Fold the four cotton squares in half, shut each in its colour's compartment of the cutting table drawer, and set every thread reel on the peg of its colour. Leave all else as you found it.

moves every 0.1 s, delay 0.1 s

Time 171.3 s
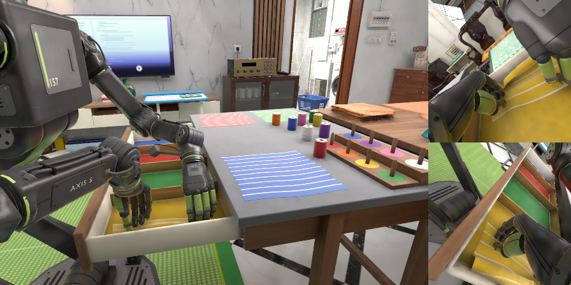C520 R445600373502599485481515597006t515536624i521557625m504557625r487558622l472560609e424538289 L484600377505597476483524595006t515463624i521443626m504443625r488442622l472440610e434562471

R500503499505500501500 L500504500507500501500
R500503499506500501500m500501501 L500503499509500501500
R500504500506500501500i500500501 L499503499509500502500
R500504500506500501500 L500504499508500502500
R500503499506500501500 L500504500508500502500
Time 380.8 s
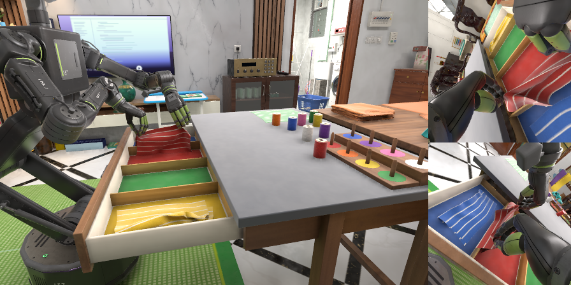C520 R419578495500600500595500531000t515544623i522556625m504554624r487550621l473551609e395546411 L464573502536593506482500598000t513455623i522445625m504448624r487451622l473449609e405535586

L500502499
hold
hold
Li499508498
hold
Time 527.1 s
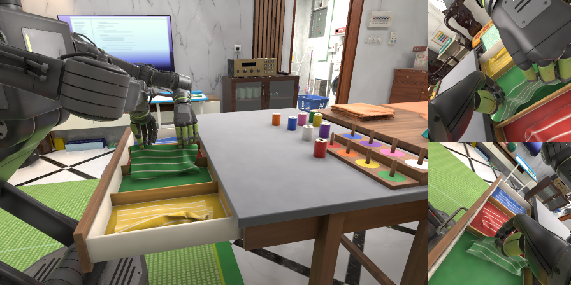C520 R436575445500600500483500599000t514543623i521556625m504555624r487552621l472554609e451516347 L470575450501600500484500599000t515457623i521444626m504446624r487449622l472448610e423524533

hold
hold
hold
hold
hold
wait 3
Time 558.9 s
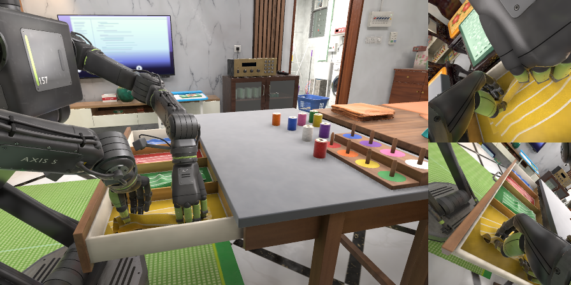C520 R447590368500600500484500599000t516542622i521557625m504556624r488553622l472555609e411508295 L478597377495597525484475595016t515469624i521438626m504438625r487437622l472435609e445529454

L499500500
Lt500499500i500501500r500506500l500506500
Lt500494499i500504499m500501500
Lt501489497i500506498m500502499l500506500
Lt501488496i500507498m500503499r500503500
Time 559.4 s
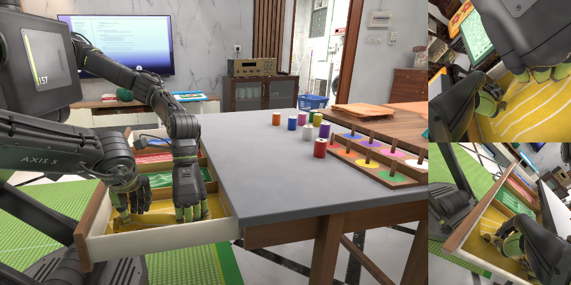C520 R447590368500600500484500599000t516542622i521557625m504556624r488553622l472555609e411508295 L478597377496597525484474595012t515466624i521440625m504438625r487442622l472440609e445529453

Lt501491497
hold
Lm500501500l500501500
Li500503499m500501500r500501500
Ll500501500
Lt500496499m500501500l500501500
hold
Li499504499r500501500
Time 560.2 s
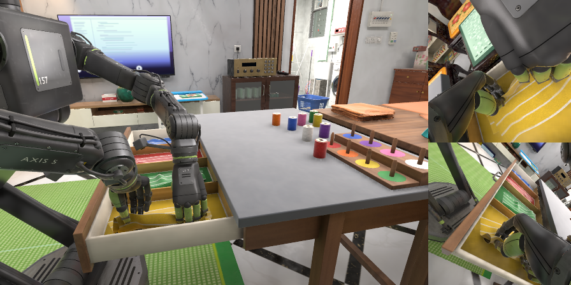C520 R447590368500600500484500599000t516542622i521557625m504556624r488553622l472555609e411508295 L478597377496597525484474595000t516458622i521444624m504442624r487445622l472443609e445529453

Lm500501500l500501500
Lt500496499
Li500505499m500501500r500501500
Lm500501500l500501500
Lt500495498m500501500r500501500
Li500505498m500501500r500501500l500501500
R500498503 L499498502498500499500t500494498m500501500
R500496505 L499494504496500499500i500506498r500501500l500501500
R499493507 L500489506493500499500
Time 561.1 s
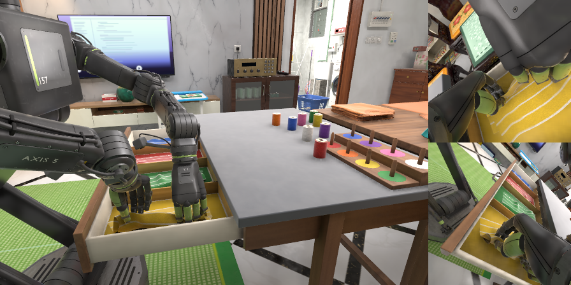C520 R447589369500600500484500599000t516542622i521557625m504556624r488553622l472555609e411508295 L477596377496597523484477596000t516458622i521444625m504444624r487447622l472445609e446529457

R498492509 L499486507491500498500
R498490511 L499483509490500498500e506497530
R498488513501500500500 L499480510489500499500m500501500
R498487515 L499480512490500499500
R498486517 L499481513493500499500
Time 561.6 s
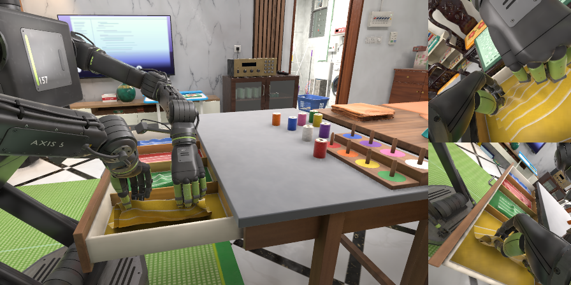C520 R446583375500600501484499599000t516542622i521557625m504556624r488553622l472555609e413506296 L478586381500600504484496599000t516458622i521444625m504445624r487447622l472445609e448529473

R498486517 L499482515496500499500t501494498r500501500l500501500
R498486517 L499482516
R498486517 L498484517
R498486517e511492506 L498484517
R497486517 L498484517
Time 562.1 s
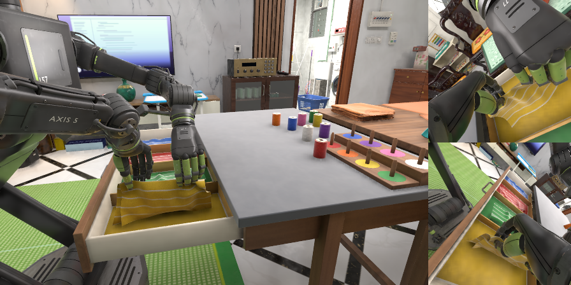C520 R446575384500600500484500599000t516542622i521557625m504556624r488553622l472555609e418504299 L477576389501600500483500599000t516458622i521444625m504445624r487448622l472446609e449526484

R497485517 L498484517
R498488515 L498486516
R499491513 L499490513
R498493510 L499492509
R497495506 L498494506
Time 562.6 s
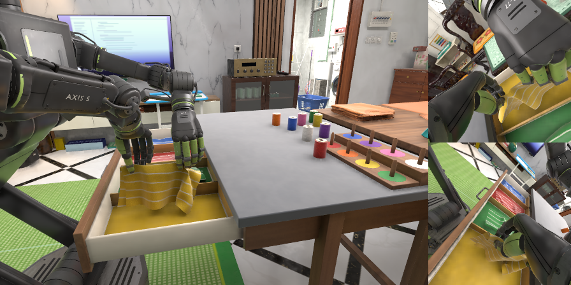C520 R445569391500600500484500599000t516542622i521557625m504556624r488553622l472555609e423502302 L477569397501600500484500599000t516458622i521444625m504445624r487448622l472446609e449523492

R498497503
L499500502
hold
hold
R499501501
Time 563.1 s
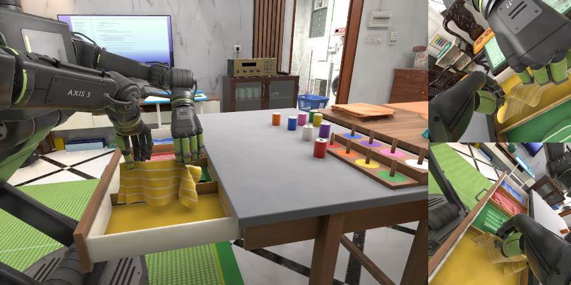C520 R445568392500600501484499599000t516542622i521557625m504556624r488553622l472555609e423501302 L477568398500600500484500599000t516458622i521444625m504445624r487448622l472446609e449522492

hold
R499501501
hold
hold
hold
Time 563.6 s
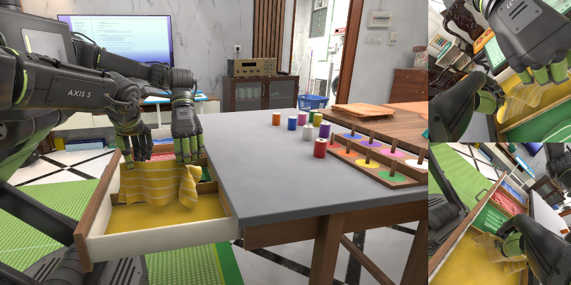C520 R445568392500600501484499599000t516542622i521557625m504556624r488553622l472555609e423502302 L477568398500600500484500599000t516458622i521444625m504445624r487448622l472446609e449522492

hold
hold
hold
hold
hold
R500502502 L500500501499501500500
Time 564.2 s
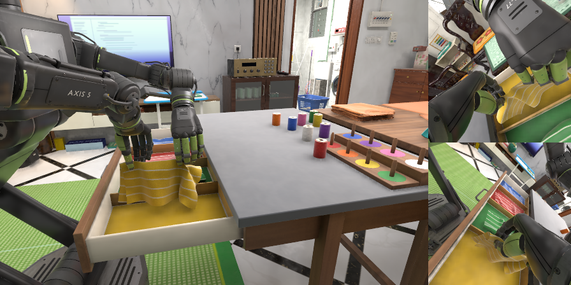C520 R445568392500600501484499599000t516542622i521557625m504556624r488553622l472555609e423502302 L477568398500600500484500599000t516458622i521444625m504445624r487448622l472446609e449522492

L500500501500503499500
R500502503 L500501502500504498500e502494500
R501502503500501500500 L500501502500506498500e502494500
R501503503499502500500 L501500504501507498500e501497499
R501504504499502500500 L500500504501508498500
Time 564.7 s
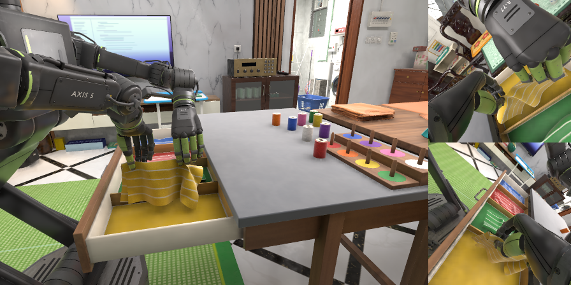C520 R446569393500600500485500599000t516542622i521557625m504556624r488553622l472555609e425502303 L477568398503600501493499600000t516458622i521444625m504445624r487448622l472446609e449521492

R501504505500502500500 L500500504501509497500
R501504505500502500500 L500501504501510497500
R501503504500502500500 L501500504501510497500
R501503504500502499500 L501500504501509497500
R501503505500502499500 L501500505501509497500
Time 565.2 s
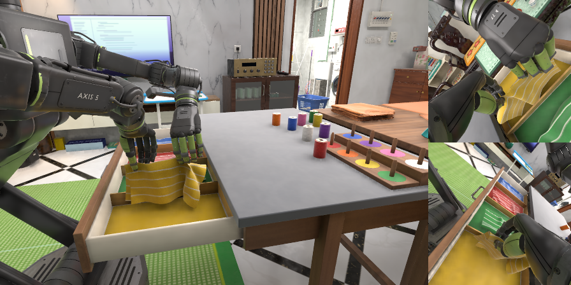C520 R447570395500600500489500599000t516542622i521557625m504556624r488553622l472555609e426502304 L478568400509600502511497599000t516458622i521444625m504445624r487448622l472446609e450521492

R501503505500502500500 L501500505501509497500
R502503504 L501500504501508498500
R501502503500501500500 L500500503501506498500
R501502503 L500501502500505498500
L500501502500504499500
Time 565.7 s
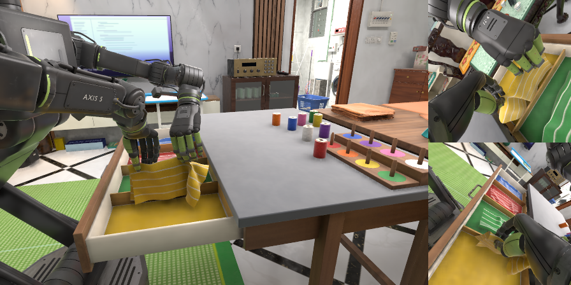C520 R448572397500600500491500600000t516542622i521557625m504556624r488553622l472555609e428503306 L479568402514599502524495597000t516458622i521444625m504445624r487448622l472446609e450520492

hold
L499500501
hold
hold
R499501501499501500500
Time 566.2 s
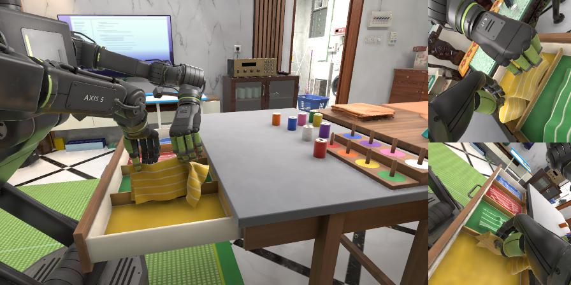C520 R448572397500600500491500600000t516542622i521557625m504556624r488553622l472555609e428503306 L479568402514599502526495596000t516458622i521444625m504445624r487448622l472446609e450520491

hold
hold
hold
hold
hold
R500500498 L500501497
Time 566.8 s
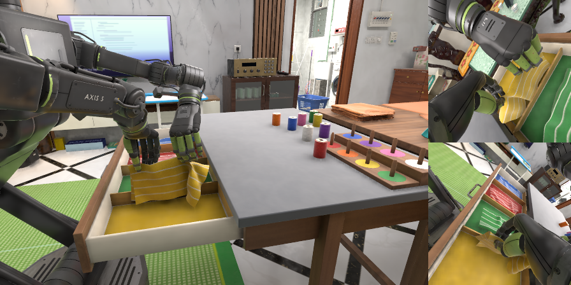C520 R448572397500600499492501600000t516542622i521557625m504556624r488553622l472555609e428503306 L479568402514599502526495596000t516458622i521444625m504445624r487448622l472446609e450520491

R500499494 L501501494
R501498490 L501500490
R501498488 L500499487
R502499484500499500500 L501498484500501500500
R503500481 L502498482
